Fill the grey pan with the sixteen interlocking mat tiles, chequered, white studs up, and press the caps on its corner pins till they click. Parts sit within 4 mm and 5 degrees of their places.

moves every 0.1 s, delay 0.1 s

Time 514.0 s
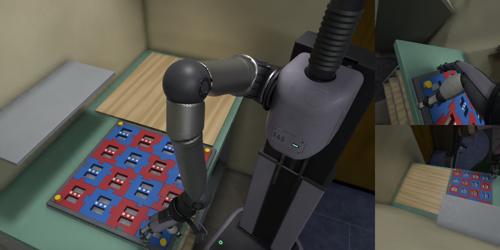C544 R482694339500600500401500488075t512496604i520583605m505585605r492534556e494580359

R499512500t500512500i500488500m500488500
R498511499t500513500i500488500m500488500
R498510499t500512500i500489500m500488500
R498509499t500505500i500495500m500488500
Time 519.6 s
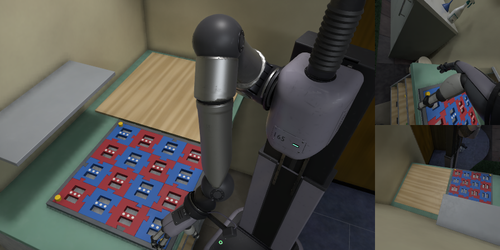C544 R496671322500600500406500465081t512490603i520589604m505590605r492534555e511561363

R528502479500490500500
R519502488
R509502494500496499500
hold
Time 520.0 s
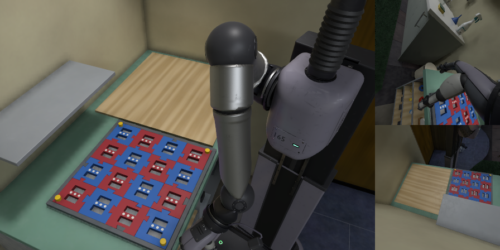C544 R505671316500600500411500455081t512490603i520589604m505590605r492534555e514562360

hold
hold
hold
R498501500
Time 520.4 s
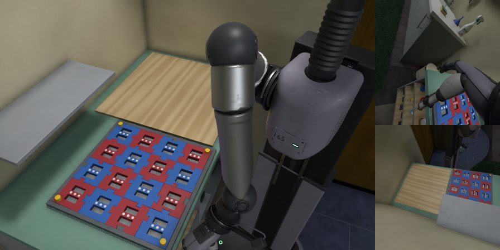C544 R506671315500600500411500454081t512490603i520589604m505590605r492534555e514562360

hold
hold
hold
hold
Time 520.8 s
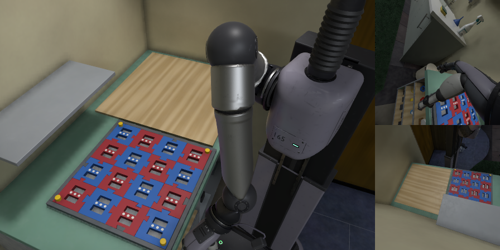C544 R505671315500600500411500454081t512490603i520589604m505590605r492534555e514562360

hold
hold
